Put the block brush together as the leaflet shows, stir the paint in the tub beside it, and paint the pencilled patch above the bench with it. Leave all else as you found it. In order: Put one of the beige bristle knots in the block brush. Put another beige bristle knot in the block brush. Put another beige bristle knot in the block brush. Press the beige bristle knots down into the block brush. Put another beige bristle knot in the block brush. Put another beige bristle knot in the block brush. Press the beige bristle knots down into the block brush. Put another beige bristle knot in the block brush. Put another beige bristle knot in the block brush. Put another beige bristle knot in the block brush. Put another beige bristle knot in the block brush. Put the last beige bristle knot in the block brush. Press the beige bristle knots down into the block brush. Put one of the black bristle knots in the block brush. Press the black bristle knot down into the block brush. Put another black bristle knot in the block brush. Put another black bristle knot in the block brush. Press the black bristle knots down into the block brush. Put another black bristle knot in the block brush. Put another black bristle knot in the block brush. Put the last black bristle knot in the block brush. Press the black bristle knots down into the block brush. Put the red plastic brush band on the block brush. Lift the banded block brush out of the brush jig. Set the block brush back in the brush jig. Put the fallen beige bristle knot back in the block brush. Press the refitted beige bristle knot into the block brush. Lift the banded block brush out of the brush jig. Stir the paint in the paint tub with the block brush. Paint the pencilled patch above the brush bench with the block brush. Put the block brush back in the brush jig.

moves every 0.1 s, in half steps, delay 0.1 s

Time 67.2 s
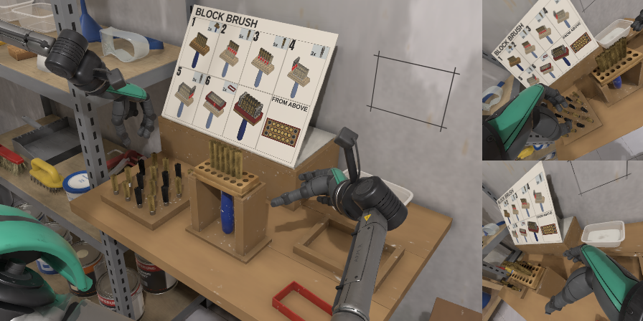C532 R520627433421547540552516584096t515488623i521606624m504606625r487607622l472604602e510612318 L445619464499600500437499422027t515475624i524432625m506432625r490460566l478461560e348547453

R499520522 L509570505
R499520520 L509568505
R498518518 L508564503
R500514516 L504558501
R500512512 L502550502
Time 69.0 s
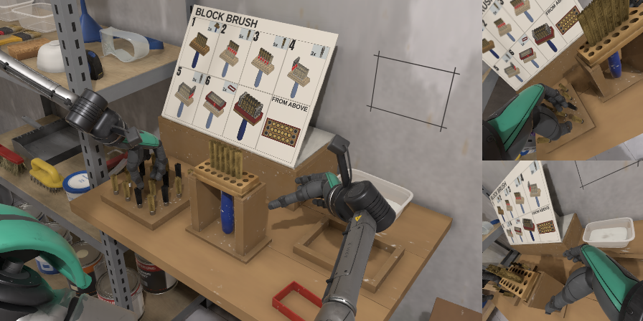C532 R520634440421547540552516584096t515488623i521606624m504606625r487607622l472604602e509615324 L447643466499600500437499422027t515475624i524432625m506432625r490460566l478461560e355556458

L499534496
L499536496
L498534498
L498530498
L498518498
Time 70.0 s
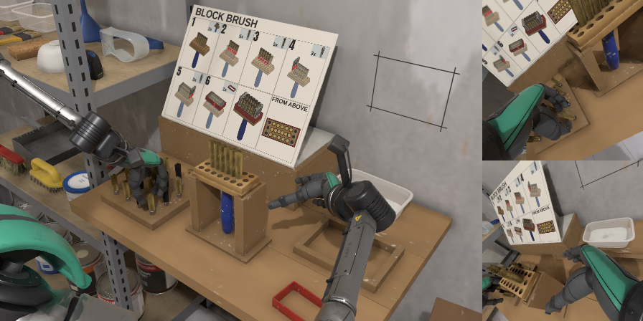C532 R520634440421547540552516584096t515488623i521606624m504606625r487607622l472604602e509615324 L447653465499600500438499422025t515473624i524433625m506433625r490460566l478461560e359561460

Lt500495500i500505500m500505500
Lt500495500i500505500m500505500
Li500505500m500505500
Lt500495500i500505500m501505500
Lt500495500i500505500m501505500
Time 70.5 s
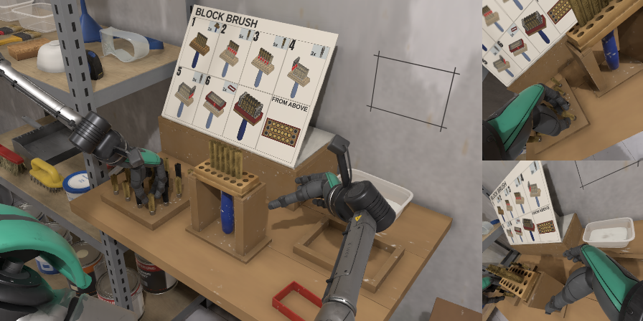C532 R520634440421547540552516584096t515488623i521606624m504606625r487607622l472604602e509615324 L447653465499600500437499422010t515466625i524440625m506441625r490460566l478461560e359561460

Lt500500499i500505500m500505500
Lt500496499i500501500m500502499
Lt501491497i499502499m499503498r500500498l500500498
Lt501485496i499503498m500503497r500500497l501500497
Lt501487496i499505498m499505497
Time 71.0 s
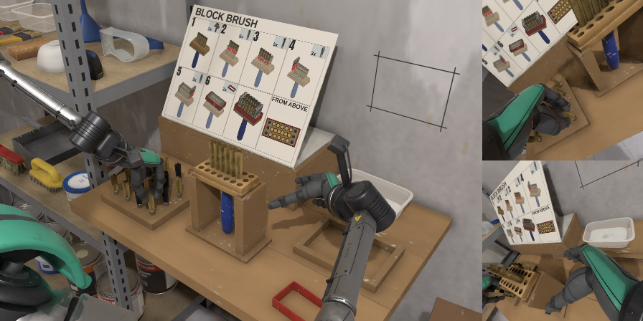C532 R520634440421547540552516584096t515488623i521606624m504606625r487607622l472604602e509615324 L447653465499600500437499422006t515464624i524442626m506443626r490460565l478461559e359561460

Li499507497m500506497r500500497l501499497
L500492500r500500497
L500482500l501500498
L500470498i498506498r500500497l500500498
L498460498e485488496
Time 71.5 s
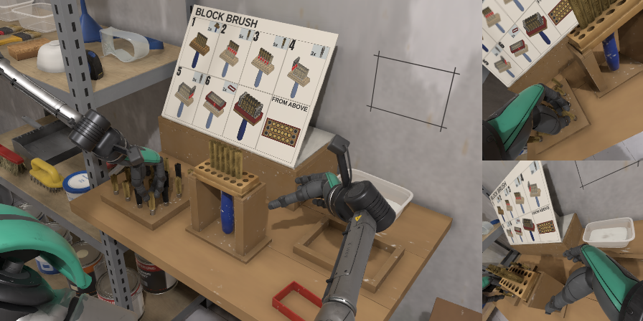C532 R520634440421547540552516584096t515488623i521606624m504606625r487607622l472604602e509615324 L447651465499600500437500422005t515463624i524442625m507444625r490460561l479460555e359560460

L500450500r500499497l500500498
L502442500
L504434501i499507498r500499498l500499498
L511422507
L517416510
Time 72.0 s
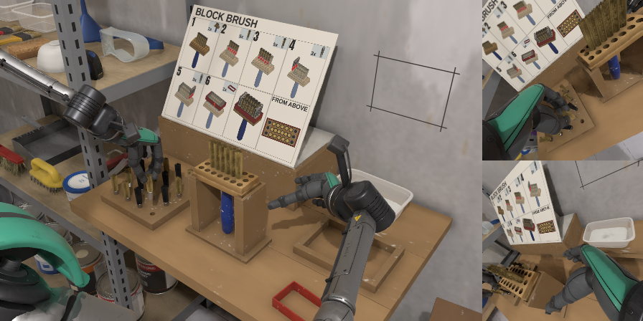C532 R520634440421547540552516584096t515488623i521606624m504606625r487607622l472604602e508615325 L447638465499600500438500422005t516463624i524442625m507444625r490459558l479460553e354554458

L524414511r499499499l500499499e497486490
L534414512e510498497
L546420514
R500496500500500500500 L562426512r500499499
L569440505e560500498
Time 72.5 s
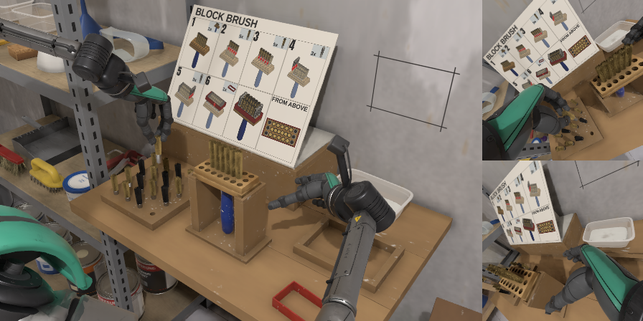C532 R520634440421547540552516584096t515488623i521606624m504606625r487607622l472604602e509615324 L457614468499600500437499422005t515463624i524442626m507444625r490458556l478458551e358548454

L566460493e557552521
L553480489e550608540
R500500502 L528494498e533612536
Re498496502
Le503522506
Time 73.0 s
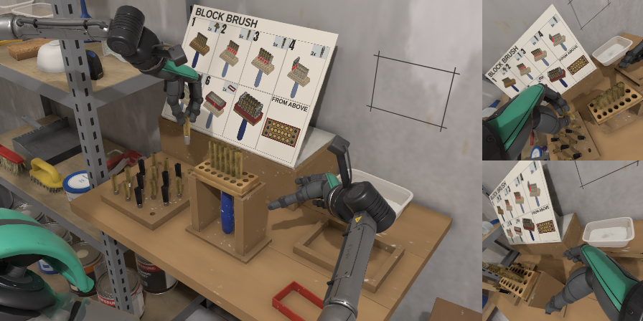C532 R520634440421547540552516584096t515488623i521606624m504606625r487607622l472604602e509617324 L470607467499600499437499422005t515463624i524442626m507444625r490457556l478458551e369564460

Re492482503
Le503518504
hold
hold
hold
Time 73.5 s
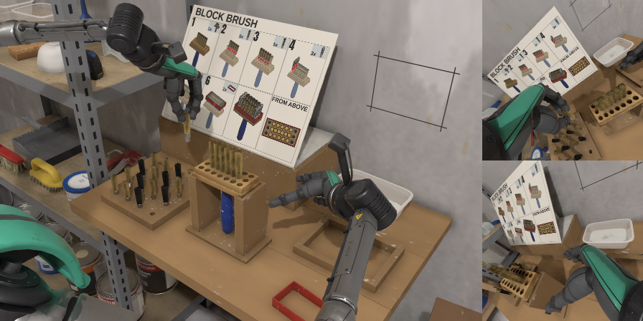C532 R520634439421547540552516584096t515488623i521606624m504606625r487607622l472604602e509615324 L469606467499600500438500422005t515463624i524442626m507444625r490457556l478458551e369567461

hold
L479496491e480486501
L457494479e458474500
Re500502500 L440494476500498500500e443466495
L432492473e436460490
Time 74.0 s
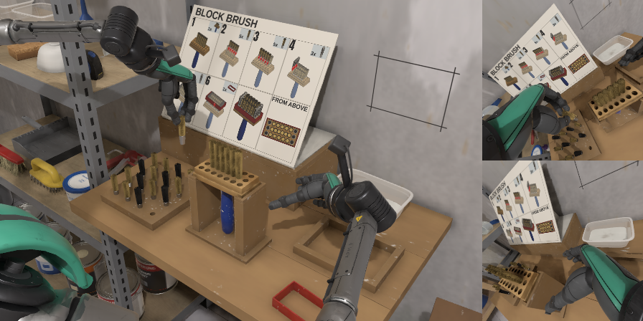C532 R520634440421547540552517584096t515488623i521606624m504606625r487607622l472604602e509615324 L466606466499600500437500422005t515463624i524442626m507444625r490457556l478458551e365565461

L428498471e432464487
L427490469e427464483
L423488466
L419494464m499505498
L419496466
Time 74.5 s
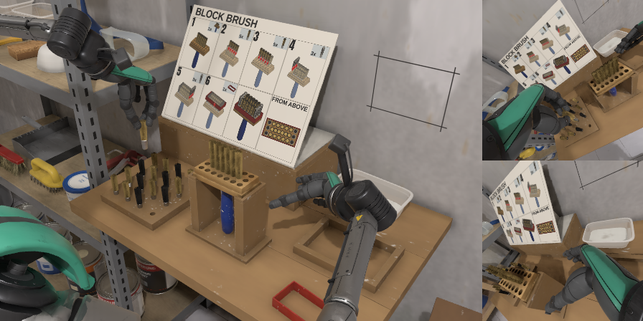C532 R520634440421547540552517584096t515488623i521606624m504606625r487607622l472604602e509615324 L445604457500600500438500421005t515463624i524442626m507444625r490457556l478458551e343557457

L423496470
L428496471
L432496473
L438496476
L449496478
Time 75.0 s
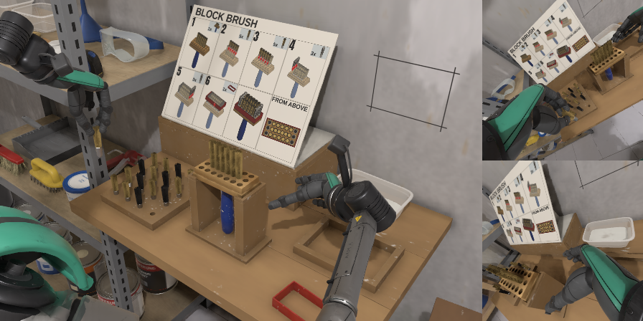C532 R520634440421547540552517584096t515488623i521606624m504606625r488607622l472604602e509616324 L425604449500600500438500421004t515463624i524442626m506444625r490457556l478458551e325562453

L470496488
hold
hold
hold
L476506517
